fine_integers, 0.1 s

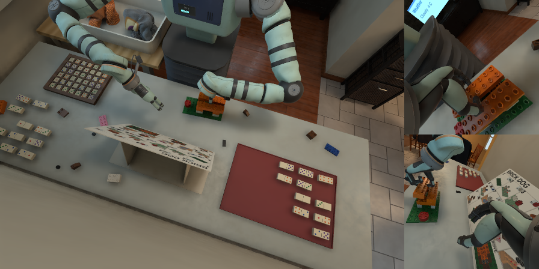R 404 -67 898, -27 16 -95, 52 85 -1, 46, tips 12 10 104, 18 68 105, 4 69 105. L 256 135 809, 16 3 -99, 98 9 17, 17, tips 14 -18 91, 14 -58 92, 6 -38 53. Base. Camera 777 199 1597, -39 -6 -92, -30 95 6
40353,-6744,89760,-7659,-27277,-1112,4567,1239,1021,10445,1789,6825,10505,358,6873,10486,25618,13518,80865,20426,22390,1975,1687,1398,-1843,9096,1429,-5824,9214,569,-3757,5328,0,0,0

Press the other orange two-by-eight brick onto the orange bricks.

40369,-6757,89753,-7662,-27282,-1104,4609,1250,1020,10446,1785,6844,10506,361,6886,10486,25805,13537,80646,20355,22472,2608,193,1422,-2215,8939,1517,-5216,8999,566,-3764,5327,2,-2,0
